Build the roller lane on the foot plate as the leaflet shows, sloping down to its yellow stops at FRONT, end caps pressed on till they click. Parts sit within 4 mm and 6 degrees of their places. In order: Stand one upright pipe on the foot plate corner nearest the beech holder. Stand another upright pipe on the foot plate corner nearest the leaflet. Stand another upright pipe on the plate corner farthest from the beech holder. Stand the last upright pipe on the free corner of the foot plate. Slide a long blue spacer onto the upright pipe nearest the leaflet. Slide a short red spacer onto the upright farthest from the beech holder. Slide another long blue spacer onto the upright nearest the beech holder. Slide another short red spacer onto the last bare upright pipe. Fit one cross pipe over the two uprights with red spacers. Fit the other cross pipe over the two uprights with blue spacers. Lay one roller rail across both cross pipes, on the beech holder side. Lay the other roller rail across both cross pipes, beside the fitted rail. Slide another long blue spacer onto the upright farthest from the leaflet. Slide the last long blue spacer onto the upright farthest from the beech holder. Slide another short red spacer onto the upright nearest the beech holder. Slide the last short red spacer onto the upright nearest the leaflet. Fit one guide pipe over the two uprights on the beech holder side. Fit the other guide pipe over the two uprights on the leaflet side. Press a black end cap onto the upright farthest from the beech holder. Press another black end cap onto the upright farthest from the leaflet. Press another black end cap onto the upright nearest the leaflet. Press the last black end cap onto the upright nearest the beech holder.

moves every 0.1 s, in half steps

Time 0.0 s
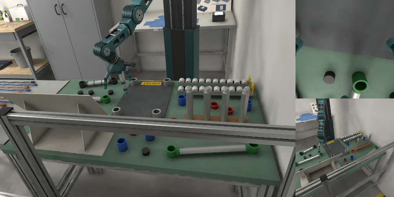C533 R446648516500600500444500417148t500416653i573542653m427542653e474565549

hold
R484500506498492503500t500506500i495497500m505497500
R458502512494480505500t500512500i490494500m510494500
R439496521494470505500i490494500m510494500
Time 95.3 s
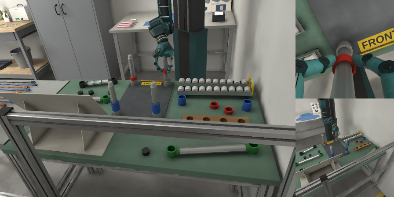C533 R510639532500600500460500592033t500474652i521512652m478513652e519603609

Ri485490493m515490493
Ri485490493m515490493
Rt500509497i489493495m512492495
R500498500t500503499i496497499m504497499
R500496500t500499500i501500500m499500500
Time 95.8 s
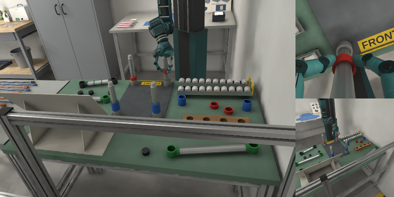C533 R511639533500600500460500592034t500474652i521512653m478513652e519603609

Rt500499500i501501500
R500494500t500498500i502501500m499501500
R500470500t500498500m498501500
R500440500t500495500i506503500m495503500
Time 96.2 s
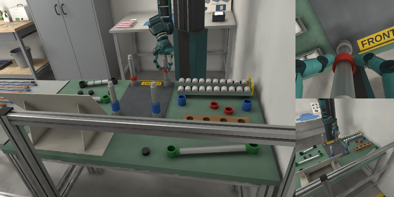C533 R511634533500600500460501592039t500471652i523513653m476514653e519603608

R500412500t500495500
R500396500t500497500
R498402499
R494420498t500498500i503502500m497501500
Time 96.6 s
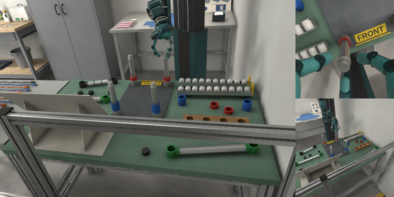C533 R510614532500600499460501592049t500467652i528516653m472516653e516603597

R475442495500506500500t500492501i507504500m493504500
R451460490497516501500i507504500m493504500
R418474489496524499500t500494500
R390480490496530499500
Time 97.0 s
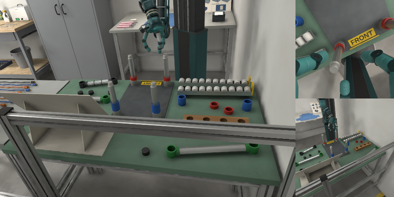C533 R498606531501600497472503596064t500459653i535520653m465520653e511601587

R374486496497532501500
R368494504501530503500
R367500510503524502500
R369500514504520501500
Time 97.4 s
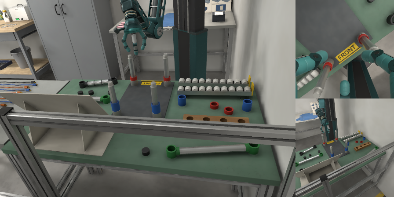C533 R473605531500600497490503599065t500459652i536521653m464521653e499598583

R372500516504518501500
R373502514504514501500
R373504512503510502500
R370506512502508501500
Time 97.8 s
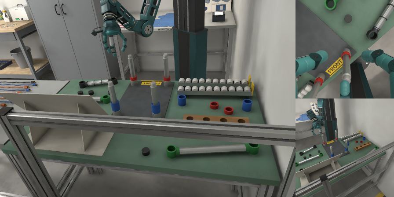C533 R443605534501600500502500600065t500459652i536521653m464521653e485593580

R371518520
R379534531
R397558548499496504500
R415576560
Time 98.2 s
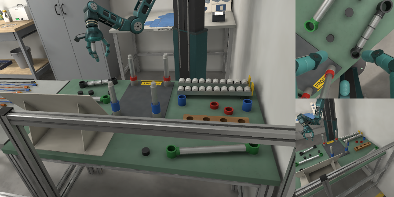C533 R419614542501600500502500600065t500459652i536521653m464521653e473587583

R433590568501494503500
R445598569501494503500
R456602564499494502500
R466596557499496502500
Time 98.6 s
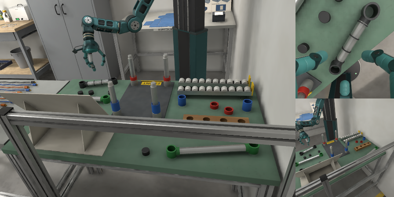C533 R408632555501600500499500600065t500459652i536521653m464521653e470587590

R477578540
R488558524501498503500
R495532511
R501510503
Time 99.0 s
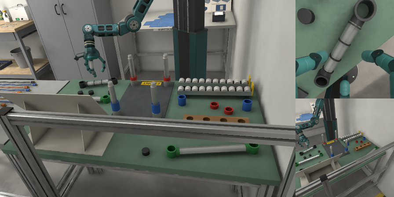C533 R405645561500600500497500600065t500459652i536521653m464521653e469587593

hold
hold
R500520500
R500540500501500498500
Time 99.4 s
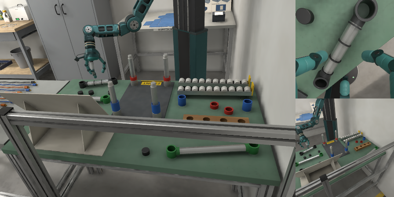C533 R405646561499600500497500600065t500459652i536521653m464521653e469587593

R501552498
R499554497
R501550498
R500538500
